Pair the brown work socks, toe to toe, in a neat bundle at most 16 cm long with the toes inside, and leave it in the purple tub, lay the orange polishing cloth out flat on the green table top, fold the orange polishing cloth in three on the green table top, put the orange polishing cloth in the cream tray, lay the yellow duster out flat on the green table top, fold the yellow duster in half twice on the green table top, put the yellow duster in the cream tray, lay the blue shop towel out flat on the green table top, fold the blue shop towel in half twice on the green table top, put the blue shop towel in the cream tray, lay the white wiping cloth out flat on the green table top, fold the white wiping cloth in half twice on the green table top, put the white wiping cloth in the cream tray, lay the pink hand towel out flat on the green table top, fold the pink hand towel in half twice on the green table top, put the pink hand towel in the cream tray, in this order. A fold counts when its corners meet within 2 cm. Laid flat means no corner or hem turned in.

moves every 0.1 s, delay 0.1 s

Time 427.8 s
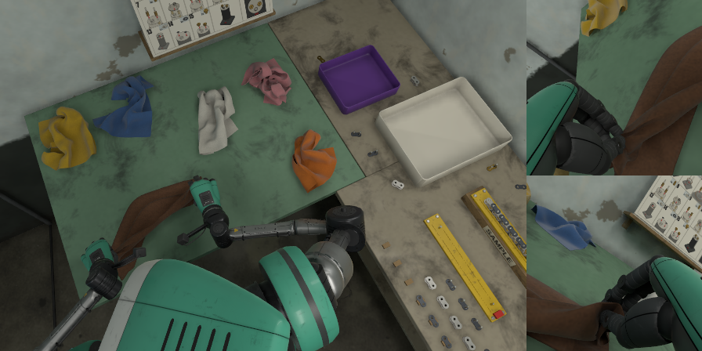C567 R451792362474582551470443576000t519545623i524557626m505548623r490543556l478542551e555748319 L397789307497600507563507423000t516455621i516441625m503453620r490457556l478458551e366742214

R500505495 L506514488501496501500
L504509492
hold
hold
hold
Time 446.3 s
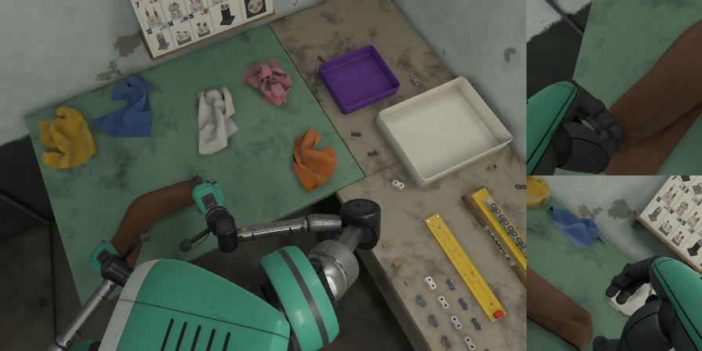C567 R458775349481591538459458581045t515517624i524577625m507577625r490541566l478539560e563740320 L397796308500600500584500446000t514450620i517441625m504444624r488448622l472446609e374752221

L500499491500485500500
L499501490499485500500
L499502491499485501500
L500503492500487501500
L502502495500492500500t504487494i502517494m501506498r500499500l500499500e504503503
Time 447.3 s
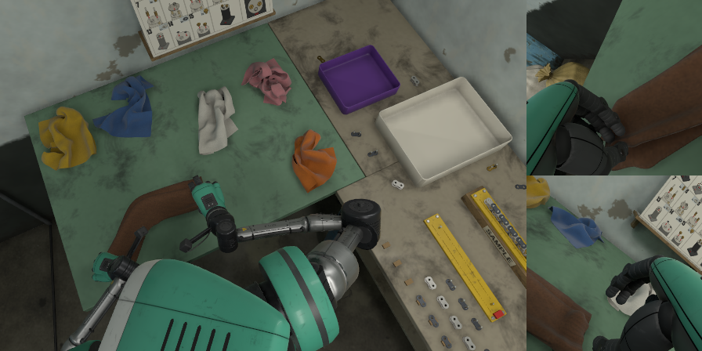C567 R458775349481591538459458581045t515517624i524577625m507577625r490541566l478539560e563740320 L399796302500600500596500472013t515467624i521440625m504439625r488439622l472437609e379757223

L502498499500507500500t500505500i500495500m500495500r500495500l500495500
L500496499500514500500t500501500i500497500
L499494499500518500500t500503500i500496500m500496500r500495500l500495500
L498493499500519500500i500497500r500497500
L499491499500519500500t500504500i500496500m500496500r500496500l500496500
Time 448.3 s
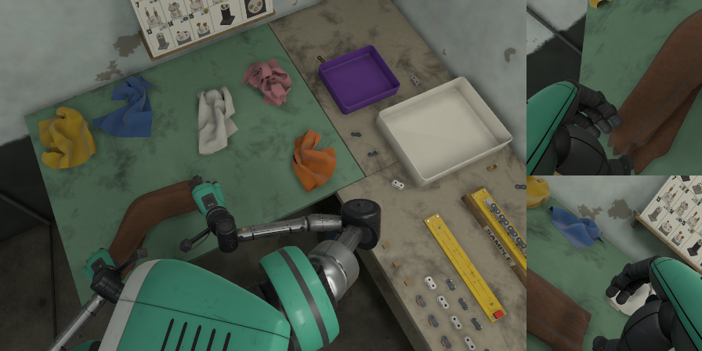C567 R458775349481591538459458581045t515517624i524577625m507577625r490541566l478539560e563740320 L397788301500600499567500426036t515478624i521428625m504428625r488427622l472425610e365741212

L497491498500510500500
hold
L500499500t500501500
hold
hold
L499501499501505500500t500502500i500498500m500499500r500499500l500498500
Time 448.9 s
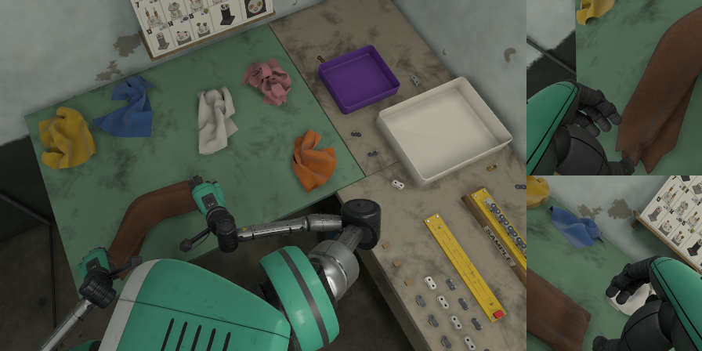C567 R458775349481591538459458581045t515517624i524577625m507577625r490541566l478539560e563740320 L397786301500600499560500420040t515481624i521426625m504426625r488425622l472424610e363736210

L499503498502512500500t500501500i500499500l500499500
L498504497503518500500t500502500i500498500m500498500r500498500l500498500
L498504496503519500500t500501500i500499500m500499500r500499500l500499500
L497505496503520500500t500503500i500497500m500497500r500497500l500497500
L498505497503520500500t500501500i500499500m500499500r500499500l500499500
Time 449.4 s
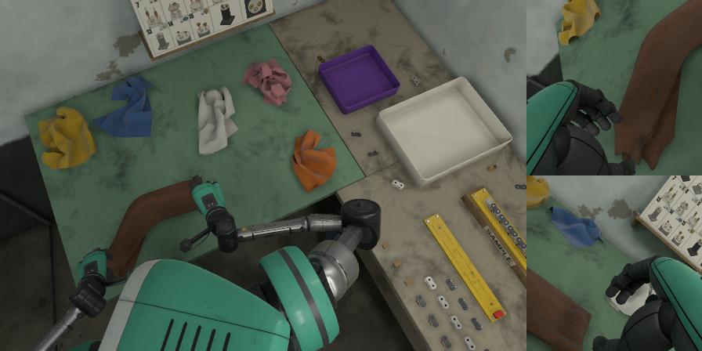C567 R458775349481591538459457581045t515517624i524577625m507577625r490541566l478539560e563740320 L396788299499600504536504407045t515483624i521423625m504423625r488423622l472421610e359725203

L498506497503519501500t500503500i500497500m500497500r500497500l500497500
L498506498503519501500t501501500i499500500m500499500r500499500l500500499
L498507498502520500500t501503500i500497500m500497500r500497500l500497500
L498507498502520500500t500501500i500499500m501500500r500499500l500499500
L498507498503519500500t500503500i500497500m500497500r500497500l500497500
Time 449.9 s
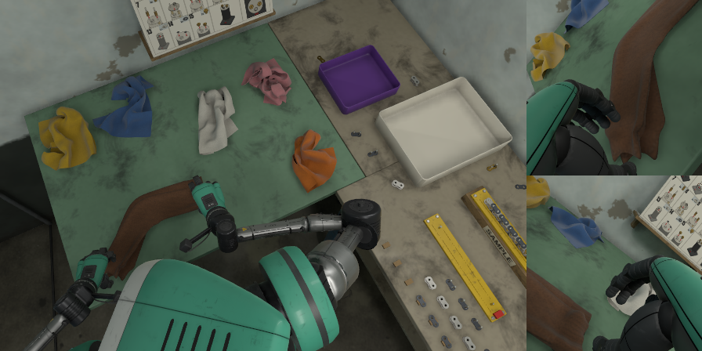C567 R458775349481591538459458581045t515517624i524577625m507577625r490541566l478539560e563740320 L395791299500600508502508400051t515486624i521420625m504420625r488420622l472418609e357714200

L499507499503519500500
L499507500502514500500
L500507500501507500500
L501508500
L500509500
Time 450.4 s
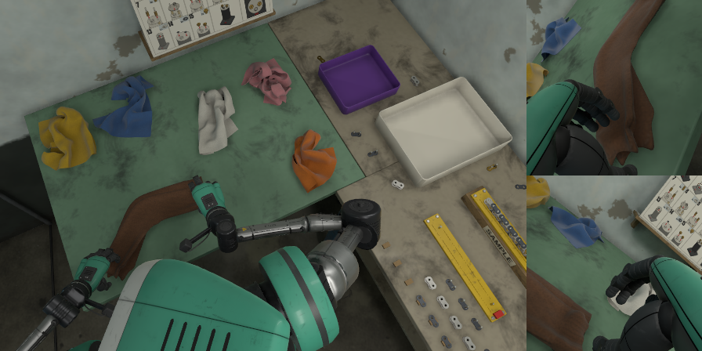C567 R458775349481591538459458581045t515517624i524577625m507577625r490541566l478539560e563740320 L395795298502599511482511402054t515488624i521419625m504418625r488418622l472416609e357713200

L500509500
L500509500
L500507500
hold
hold
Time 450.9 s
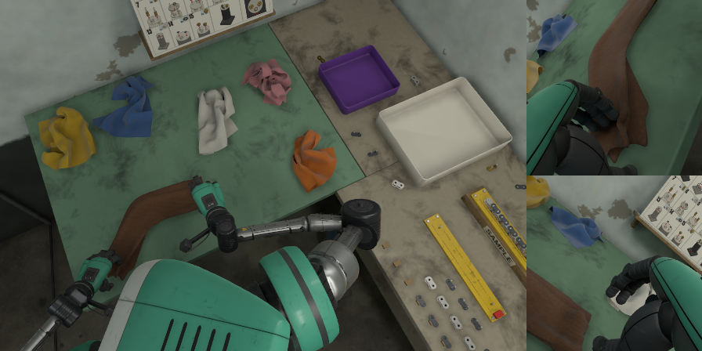C567 R458775349481591538459457581045t515517624i524577625m507577625r490541566l478539560e563740320 L395798298502599510482511402054t515488624i521419625m504418625r488418622l472416609e358716200

L500501501501500500500t500498500i500503500m500503500r500503500l501502500
L501501502t501493500m500502500r500506500l501506500
L501501503502500500500t501481497i500509499m500504499
L501501504t502475496i500511499m500505499r500504500l500504500
L500501504502500499500t502470492i500516497m500510498r500504500l500504500
L500500504502500499500t503472490i500517496m500512498r500506500l500506500
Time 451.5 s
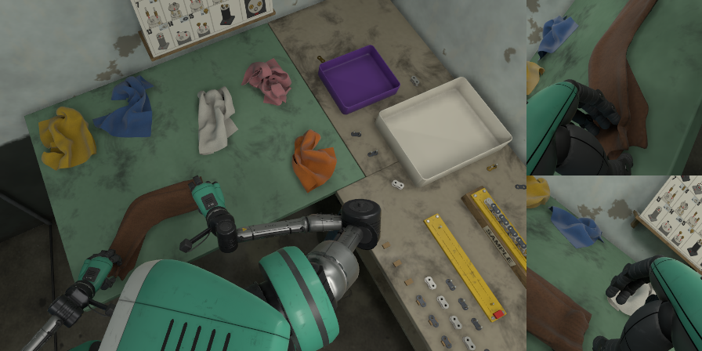C567 R458775349481591538459458581045t515517624i524577625m507577625r490541566l478539560e563740320 L395798300502599512482512402026t516467621i521430624m504424624r488424622l473422609e358717200

L500500503503500500500t502480492i500515496m500511498r500508500l500507500
L501500503503500500500t501491497i500510498m500508499r500508500l500508500
L501500503503500499500t500496499i499509498m500505500r500507500l500507500
L501500503503500499500i499510498m500504500r500506500l500506500
L501499503503500499500t500496500m500503501r500505500l500504500
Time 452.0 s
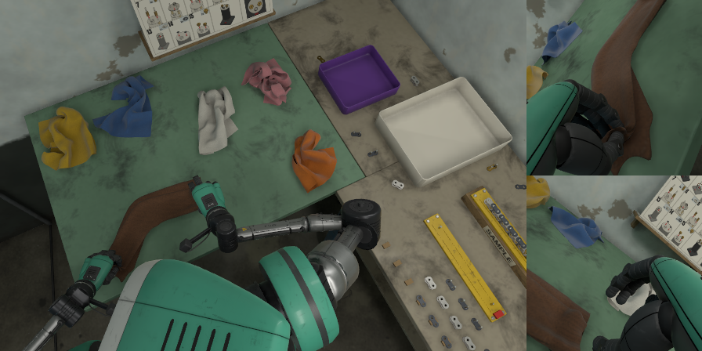C567 R458775349481591538459458581045t515517624i524577625m507577625r490541566l478539560e563740320 L395799302503599517482517403000t517452618i521438624m504438623r488436622l473434609e358718200

L501499503504500499500t500493498i500511497m500503500l500503500
L500500503505500500500t501489496i500513496m500504500r500503500l500503500
L500501503505500500500t501491496r500503500l500503500
Lt500495498i499511497r500503500l500503500
Lt499499500i499509498m500501500l500503500
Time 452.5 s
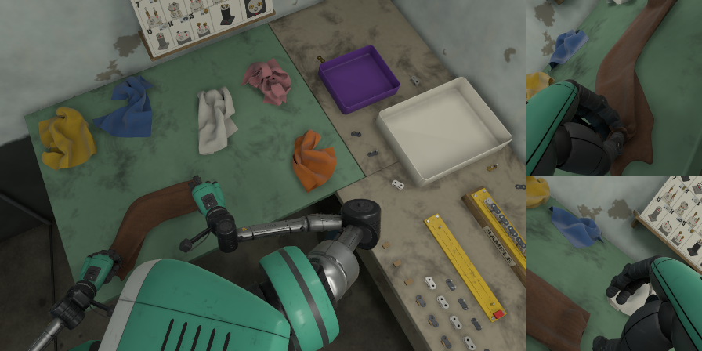C567 R458775349481591538459458581045t515517624i524577625m507577625r490541566l478539560e563740320 L395799303504597524482524405000t517452619i521438625m504442623r488441622l472439609e359720199

Lt499502502i499507499m500499501r500502500
Li500507498
Lm500501500r500502500l500501500
Lt500497500i500507498r500502500l500502500
Lt501493497i499508497m500503499
Lt501489495i499510497m500504499
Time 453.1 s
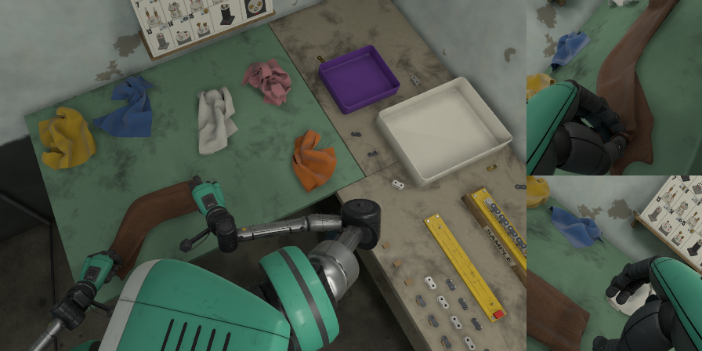C567 R458775349481591538459458581045t515517624i524577625m507577625r490541566l478539560e563740320 L395798303504597524482524405000t516456621i521441625m504443624r488445622l472443609e359720199

Lt502482491i499515494m501506498r500501500l500501500
Lt502481491
hold
Lt502482492
Lt502484493i500515495r500501500l500501500
Lt502486494i500514496m500504499
Lt501487495i499513496m500503499
Lt501488495r500501500l500501500
Lt501490496i499511496
L501498500t501495498i500509497m500502499r500501500
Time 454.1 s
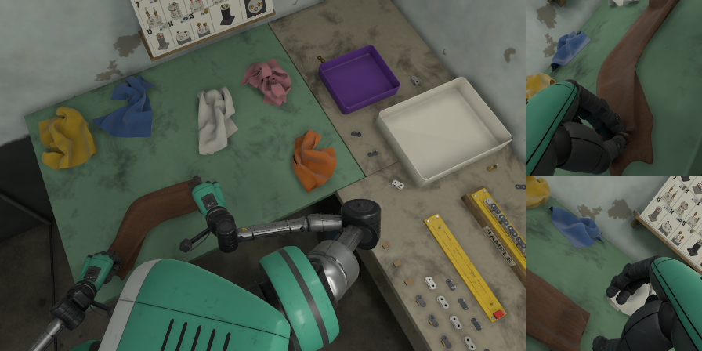C567 R458775349481591538459458581045t515517624i524577625m507577625r490541566l478539560e563740320 L395798303504597524482524405000t516455622i521441626m504444624r488447622l472446609e359720199

L501490503499502499500t500496499i500508498m500501500
L501482506498503499500t500497499
L501476510498504500500t500497499i499507498
L503476513498504500500t500498500i499506498r500501500l500501500
L504476515497504500500t499500500i499505498
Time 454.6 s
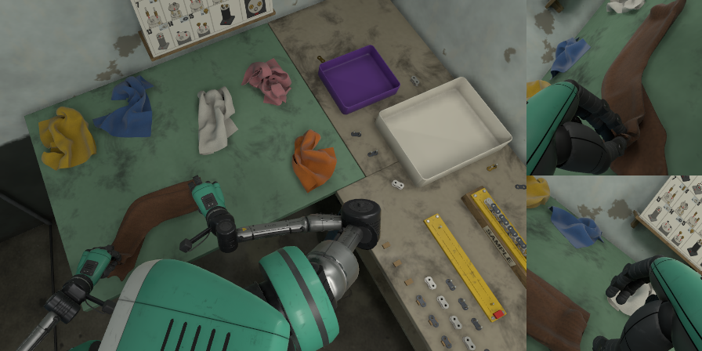C567 R458775349481591538459458581045t515517624i524577625m507577625r490541566l478539560e563740320 L396790307505598521478522405000t516456623i521442626m504444625r488448622l472446609e357716202

L505476517497504500500t500501500i499504498
L506474521496507502500t500501500
L508473525495511504500t500501500i500502499m500500501
L511472530494513506500t500498499i500503499m499500500e498518537
L513474534494513506500t501496499i500504499m500501500
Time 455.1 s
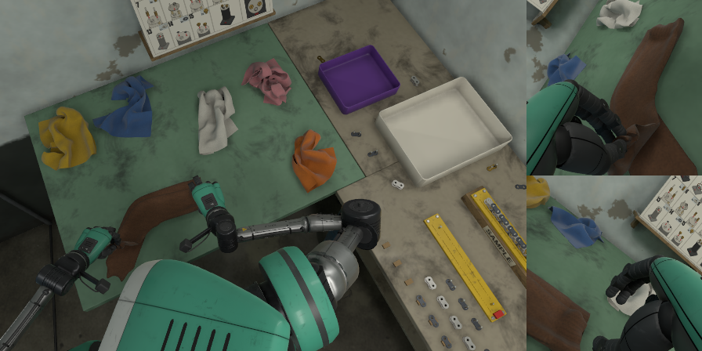C567 R458775349481591538459457581045t515517624i524577625m507577625r490541566l478539560e563740320 L399778318503599513464513408000t515459623i521444625m504444625r488449622l472447609e356722213

L515478535494513506500
L518484534493514505500
L522492534492514507500i500503499
L525498534492513509500t500498500
L529503534491513510500t500499500i500502500m500499500
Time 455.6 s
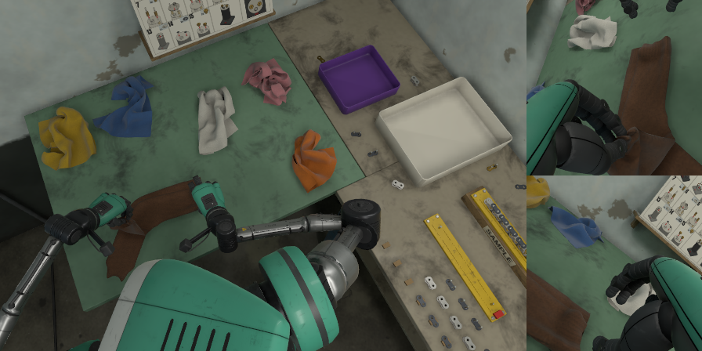C567 R458775349481591538459458581045t515517624i524577625m507577625r490541566l478539560e563740320 L409771335493600500442496419000t515459624i521444625m504445625r488449622l472447609e360731241

L531504534491513510500
L531505530491514509500t500499500r500501500l500501500
L528506525492513509500t500499500
R501499500498500499500 L525508519493510508500t500499500
R502498500496500498500 L523510516495507507500
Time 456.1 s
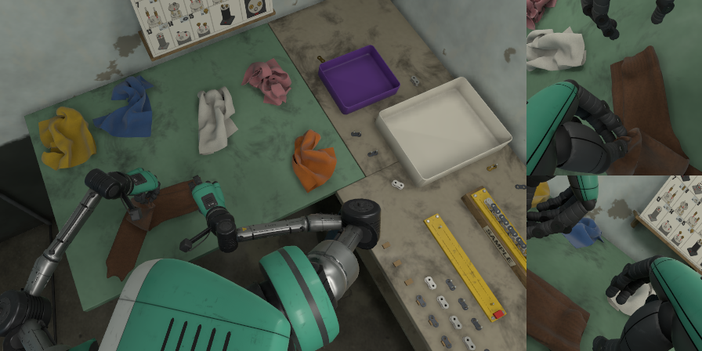C567 R458775349481591537459458581045t515517624i524577625m507577625r490541566l478539560e563740320 L422774349476596487428474436000t515460624i521444626m504444625r488450622l472448609e375731268

R504496502496500498500 L521513513496505506500t500499500m500501500
R506496503496500498500 L519514512496504506500
R509495504496500498500 L518517511495504506500
R511494503495500498500 L517519511495505506500r500501500l501501500
R513493504495500498500 L516522509496505506500
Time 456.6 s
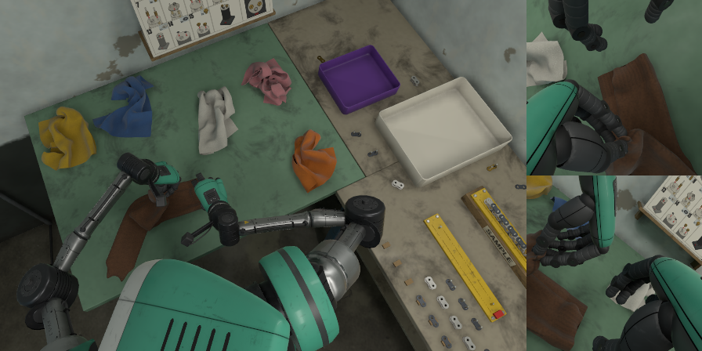C567 R462773350485594530458466584046t515517624i524577625m507577625r490541566l478539560e566736321 L431782355465592481427461445000t515460624i521444626m504445625r488450622l472448609e388730280

R514492504495500498500 L514523508496505506500
R516492504496500497500 L511524506496504505500
R515492504496500498500 L509524504496504505500
R510494503 L505516502
hold
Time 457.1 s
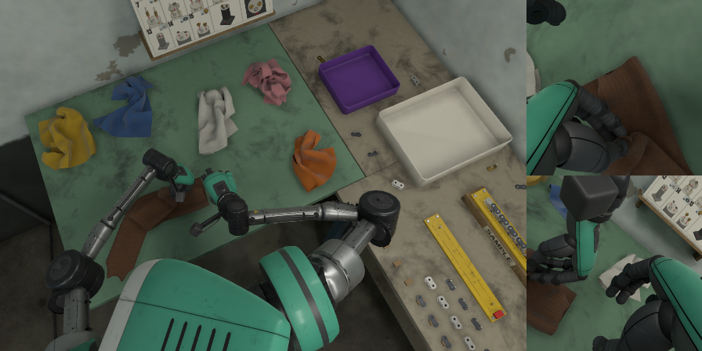C567 R469769352488596523457473586046t515517624i524577625m507577625r490541566l478539560e572729321 L436793357456587478427450453000t515460624i521444626m504445625r488451622l473449609e399731286

L499500500500500500500
R499500500500500499500
R500500500
hold
hold
hold
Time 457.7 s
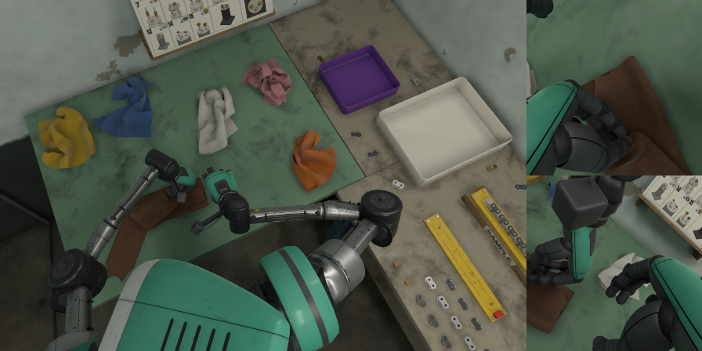C567 R469769352488597523457474586046t515517624i524577625m507577625r490541566l478539560e572728321 L436793357456587478427450453000t515460625i521444626m504445625r488451622l473449609e400731286

hold
Lt500499500
Lt500501500i500501500r500498500l499498500
L501500501t500503500i500498500m500498500r500493500l500495500
Lt500505500i500497500m500496500r500492500l500491500
Lr500492500l500493500
Lt500503500l500495500
hold
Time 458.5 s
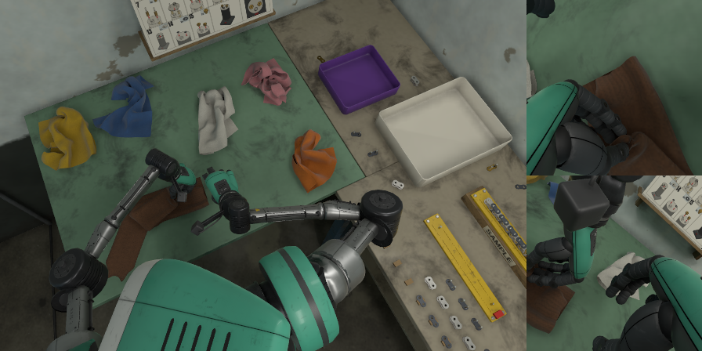C567 R469769352488597523457474586046t515517624i524577625m507577625r490541566l478539560e572728321 L436793358456587477427450453008t515465625i521442626m504441625r488442622l472440609e400731286

hold
Lt500501500i500498500m500499500r500499500l500498500
Lt500503500i500496500m500497500r500497500l500497500
L501499500t500501500i500499500m500499500r500499500l500499500
L502498501t500505500i500495500m500495500r500495500l500495500
L503498501t500502500i500499500m500499500r500499500l500499500
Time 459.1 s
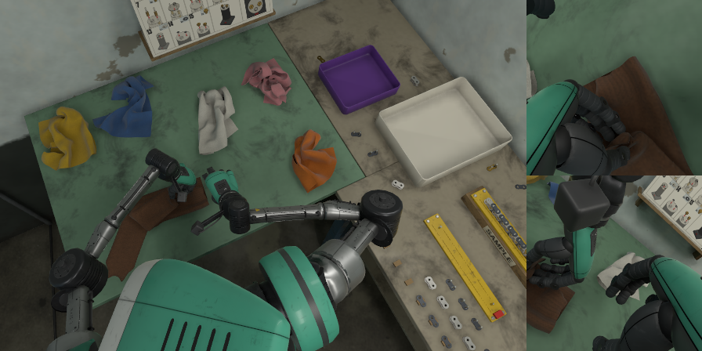C567 R469769352488597523457474586046t515517624i524577625m507577625r490541566l478539560e572728321 L437793358456587477427450453013t515467625i521439626m504439625r488438622l472437609e400731286

L503496501502499498500t500506500i500494500m500494500r500494500l500494500
L502494501504497496500t500501500i500499500m500499500r500499500l500499500
L502489501505496494500t500506500i500494500m500494500r500494500l500494500e486499494
L503486502505496493500t500501500i500499500m500499500r500499500l500499500
L504482502505497493500t500506500i500494500m500494500r500494500l500494500
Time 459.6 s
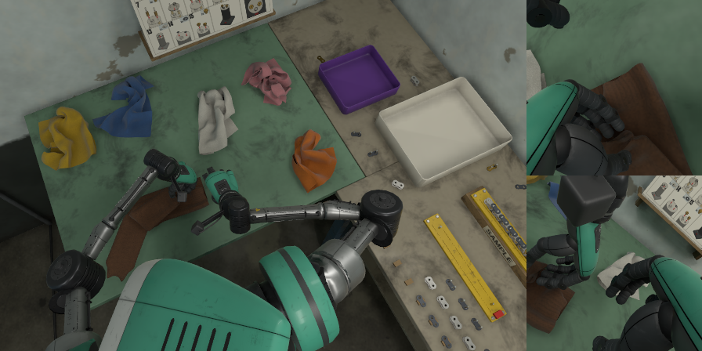C567 R469769352488597523457474586046t515517624i524577625m507577625r490541566l478539560e572728321 L438790359462590481426457448026t515474625i521433626m504433625r488432622l472430609e396731285

L505482502505497493500m500496500l500496500
L504487502504498496500
hold
L500499500
hold
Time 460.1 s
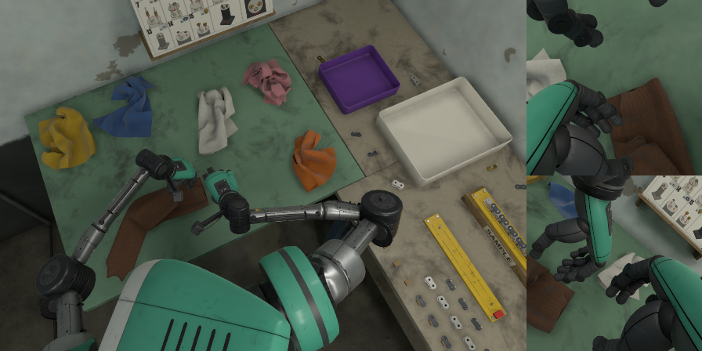C567 R469769352488597523457474586046t515517624i524577625m507577625r490541566l478539560e572728321 L440784360469594485425466443035t515478625i521428626m504428625r487427622l472426609e393731283

hold
L494494494502493498500t500502500i500499500m500498500r500499500l500498500
L488489489504487496500
L483487485505484495500t500503500i500497500m500497500r500497500l500497500
L484488484505485495500i500498500m500499500r500498500l500499500
L484489484505484495500t501504500i500496500m500497500r500496500l500497500
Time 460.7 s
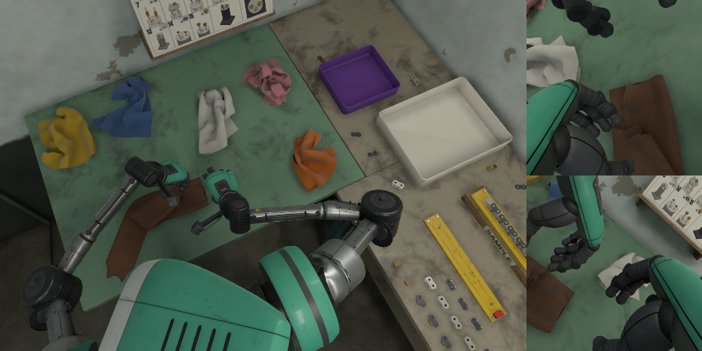C567 R469769352488597523457474586046t515517624i524577625m507577625r490541566l478539560e572728321 L435780355477596486436475428040t514481625i521425626m504425625r487425622l472423609e383733275

L485490484505484495500t501502500i500499500m500498500r500499500l500498500
L485491483505484495500t500504500i500497500m500496500r500497500l500496500
L484493482505484495500t500502500m500498500l500498500
L483493482505484495500t500504500i500496500m500496500r500496500l500496500
L483495482505485495500t500501500i500498500m500499500r500498500l500498500e481501472
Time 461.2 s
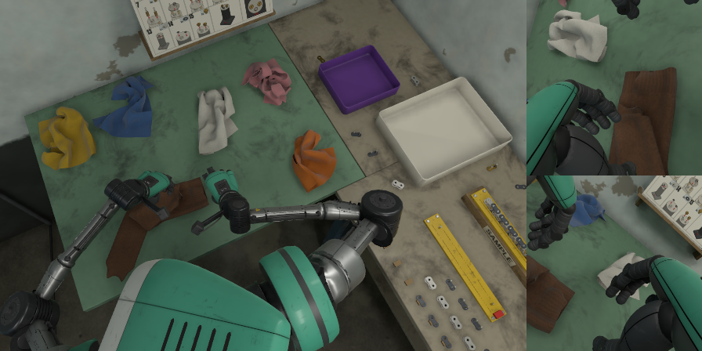C567 R469769352488597523457474586046t515517624i524577625m507577625r490541566l478539560e572728321 L427776346489599491457487410049t515485625i521421626m504421625r487421622l472419609e373736261

L484496482505485496500t500504500i500496500m500496500r500496500l500496500
L484498481505484496500t500502500i500498500m500498500r500498500l500498500
L484498480505484495500t500504500i500496500m500496500r500496500l501497500
L483498480505484495500t500502500i500498500m500498500r500498500
L483500480503483497500t500505500i500496500m500496500r500496500
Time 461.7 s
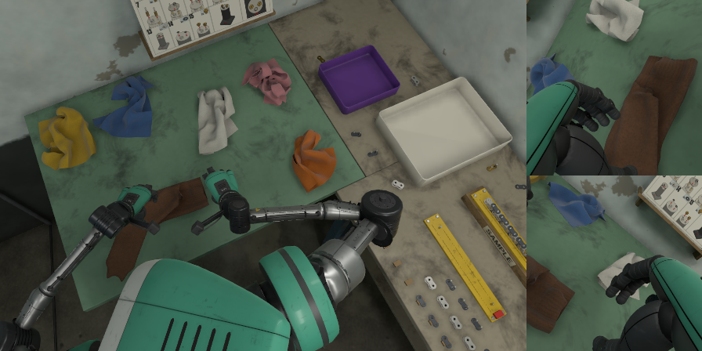C567 R469769352488597523457474586046t515517624i524577625m507577625r490541566l478539560e572728321 L420774337499600499483499401058t515489625i521417626m504416625r487416622l473414609e365737245

L483501480500482499500t500503500l500498500
L483503480498482500500t500505500i500495500m500495500r500495500l500495499
L483503480498482500500i500497500m500497500r500497500l500498500
L483505479498482500500t500505500i500495500m500495500r500495500l500496498
L483506478498481501500l500497499
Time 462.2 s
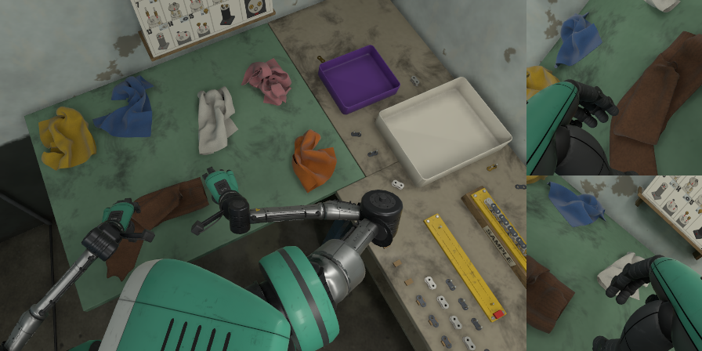C567 R469769352488597523457474586046t515517624i524577625m507577625r490541566l478539560e572728321 L411775326501600499515498401070t515496625i521411626m504411625r487410622l473410609e362737235

L482507477498481501500t500505500i500495500m500495500r500495500l500495498
L482508477498482500500
L482510477498482500500t500505500i500496500m500495500r500495500l500497498
L482511477498481500500t500504500i500496500l499495498
L482512476498481500500t500505500i500496500m500496500r500496500l499494497e496494484
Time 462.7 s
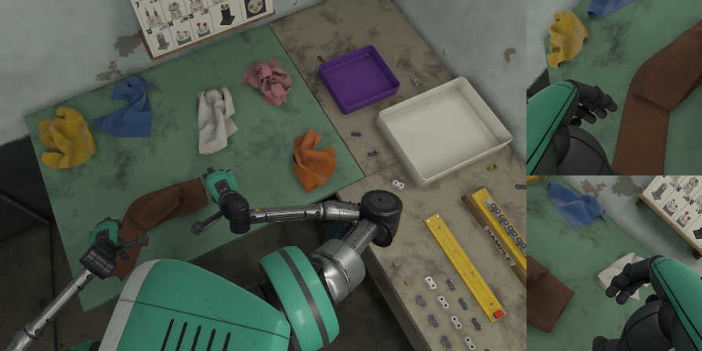C567 R469769352488597523457474586046t515517624i524577625m507577625r490541566l478539560e572728321 L402780314502600496546496411085t515503625i522403626m504404625r487403622l473405607e361736226

L483511477499483500500m500497500
L489507485499489501500
hold
L500500500
hold
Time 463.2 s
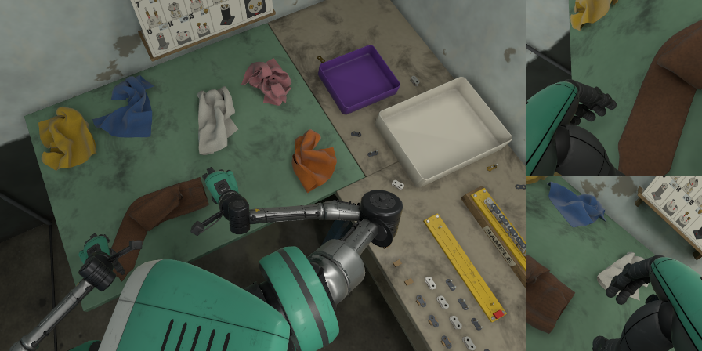C567 R469769352488597523457474586046t515517624i524577625m507577625r490541566l478539560e572728321 L398783308502600495560495420090t515506625i522401626m504401625r487401622l473404606e360734221

hold
L499503497501493500500t500496500i499503500m500504500r500503500l500499500
L498506495501486501500m500505500r500504500l500502501
L499507493501483501500m500505500
L499507494501483502500t500497500i500505500m500505500r500504500l500504502
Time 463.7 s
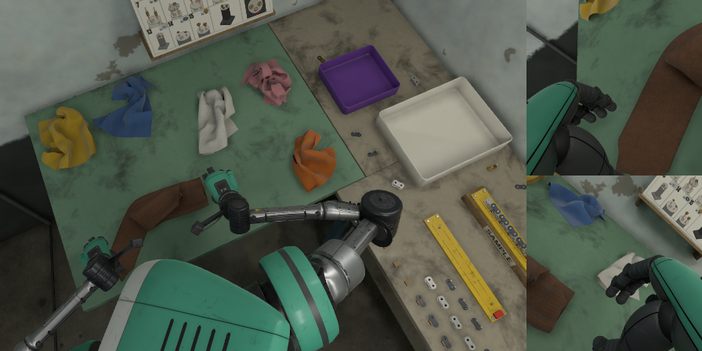C567 R469769352488597523457474586046t515517624i524577625m507577625r490541566l478539560e572728321 L397785307502600497571496430083t515502625i521404626m504405625r487404622l473405607e362737222

L499507495501483501500t500497500i500507500m500505500r500504500l500504502
L499508495501483501500t500494500i500504500m500505500r500506500l500504501
L498507495501483502500t500491500i500502500m500505500l500504501
L499508495501483502500t500490500i500504500m500505500r500506500l500504500
L500508497501482502500t500492500i500509500m500505500l499501499
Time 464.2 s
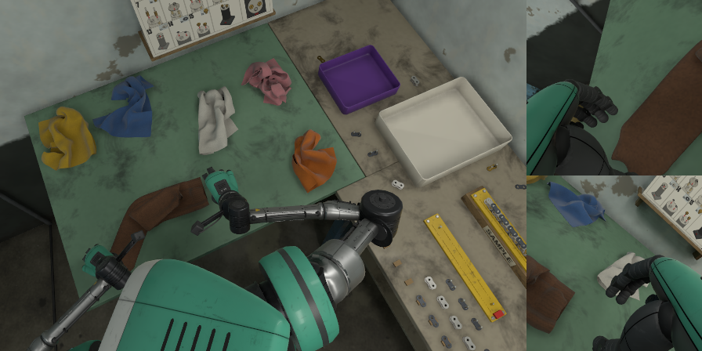C567 R469769352488597523457474586046t515517624i524577625m507577625r490541566l478539560e572728321 L396789304500600499589500454065t515492625i521411626m504413625r487412622l474415610e366744225

L500508498500482501500t500497500i500509500m500505500r500506500l499502499
L500507498500483501500t500498500i500508500m500505500l499503498
L499507498501484501500t500498500i500504500m500505500r500505500e509510510
L500507499501490501500t500497500m500504500r500505500
L500507501500496501500t500497500
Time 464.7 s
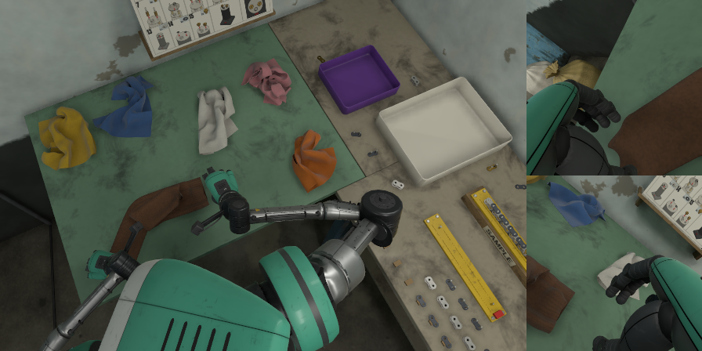C567 R469769352488597523457474586046t515517624i524577625m507577625r490541566l478539560e572729321 L396793303498600501598502480050t515487625i521422626m504421625r487420622l473420609e371750230

L500508500i500502499
L500508500t501493499i500505499m500503499
L500508499t500499500i501500500m500501500
L500507500m500499500
L500507500t500502500
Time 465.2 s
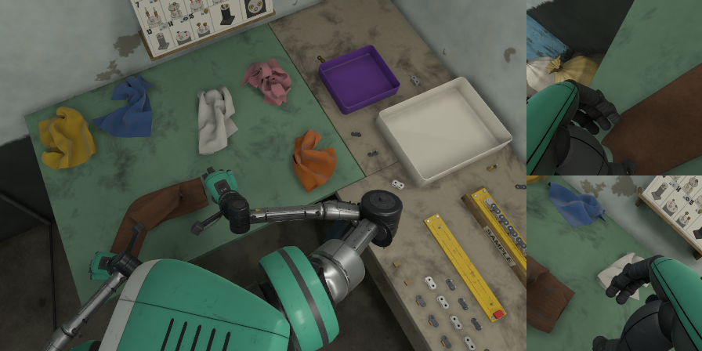C567 R469769352488597523457474586046t515517624i524577625m507577625r490541566l478539560e572729321 L396797303498600500598502480045t515483625i521423626m504423625r487422622l473420609e372751229

L500507500i500499500m500499500
hold
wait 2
Lt500498500i500502500m500503500r500502500l500502500
Lt500492499i500505499m500502499r500506500l500506500
Lt501484497i499509498m500504499
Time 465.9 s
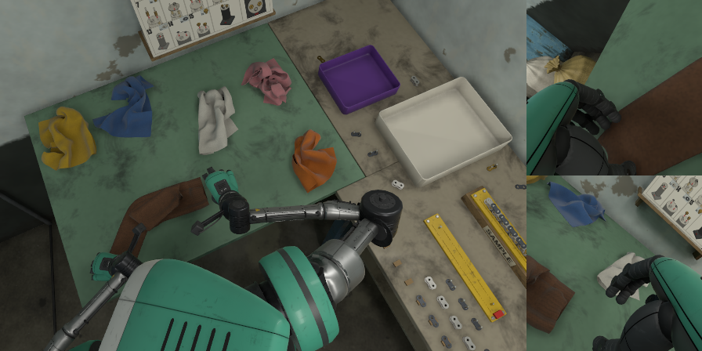C567 R469769352488597523457474586046t515517624i524577625m507577625r490541566l478539560e572729321 L396798303498600500598502480044t515483624i521424626m504424625r487423622l473421609e372751229

Lt501481496i499510498m500505499r500505499l500505500
Lt501485497i500508499m500505500r500504500l500504500
L500500500t500493499i500505500m500505500r500505500l500504500
Lt500499500i500503500m500504500r500505500l500505500
Lt500502501r500505500l500505500
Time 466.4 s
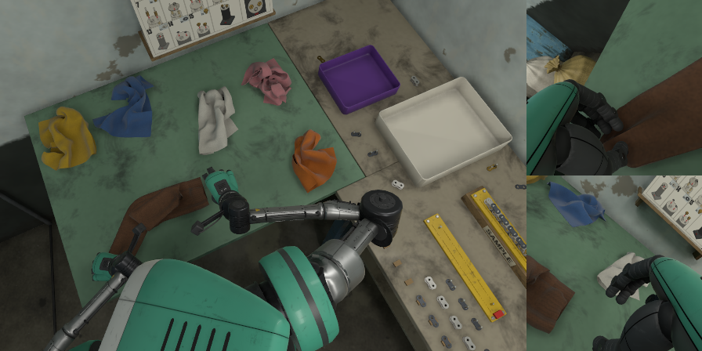C567 R469769352488597523457474586046t515517624i524577625m507577625r490541566l478539560e572729321 L396798303498600500598502480014t516462621i521436624m504431624r487432622l472430609e372751229

Lm500502500r500504500l500504500
Lt500502501r500503500l500503500
Lt500499500i500502500m500502500r500502500
Lt500491497i500506499m500504499l500502500
Lt501484494i500509498m500506499r500501500
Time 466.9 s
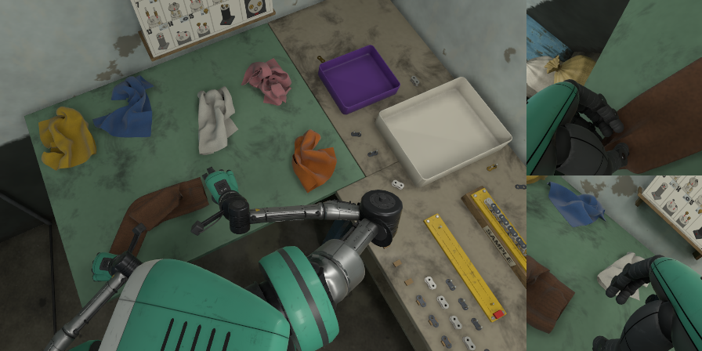C567 R469769352488597523457474586046t515517624i524577625m507577625r490541566l478539560e572729321 L396798303498600500598502480013t516464622i521438624m504434624r487437622l472435609e372751229

Lt503477490i500513496m500508498r500502500l500502500
Lt503481491i500512496m500507498r500503500l500502500
Lt503481491i499514495m500506498r500503500l500503500
Li499515495m500505499r500504500l500503500
Lt503481490i499517494m501505499l500503500
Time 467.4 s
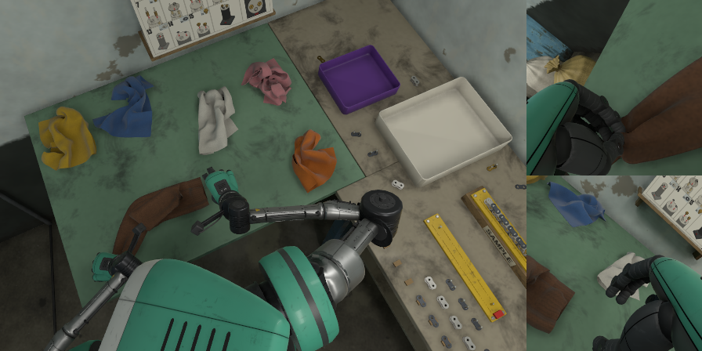C567 R469769352488597523457474586046t515517624i524577625m507577625r490541566l478539560e572729321 L396798303498600500598502480000t516452619i521441624m504442622r487441622l472439609e372751229

Lt503481489i499518493m501506498r500503500l500503500
Lt503480489i498518493m500506498r500503500l500503500
Lm500506498r500503500l500503500
Li497518492m500506498
Lt503479488i496519492m500507498r500502500l501502500
hold
